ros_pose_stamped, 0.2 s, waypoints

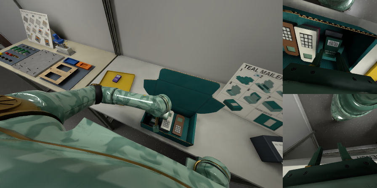R 184 -213 852, 9 -14 -99, 2 99 -14, 50. L 347 39 910, 24 0 -97, -1 100 0, 41. Base. Head 24 55. Camera 107 29 1444, 52 23 -82, 40 -91 0
right_pose: {position: {x: 0.1836, y: -0.2131, z: 0.8520}, orientation: {x: 0.006, y: 0.997, z: -0.069, w: 0.045}}
right_gripper: {position: 0.0496}
left_pose: {position: {x: 0.3473, y: 0.0393, z: 0.9104}, orientation: {x: -0.007, y: 0.993, z: 0.001, w: 0.122}}
left_gripper: {position: 0.0408}
base: {forward: 0.0000, left: 0.0000, turn_left: 0.000}
head: {pan: 0.416, tilt: 0.961}

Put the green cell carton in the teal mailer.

right_pose: {position: {x: 0.1836, y: -0.2132, z: 0.8520}, orientation: {x: 0.006, y: 0.997, z: -0.069, w: 0.045}}
left_pose: {position: {x: 0.3470, y: 0.0403, z: 0.8983}, orientation: {x: -0.006, y: 0.992, z: 0.000, w: 0.123}}
left_gripper: {position: 0.0312}
base: {forward: 0.0000, left: -0.0001, turn_left: 0.000}
head: {pan: 0.414, tilt: 0.961}
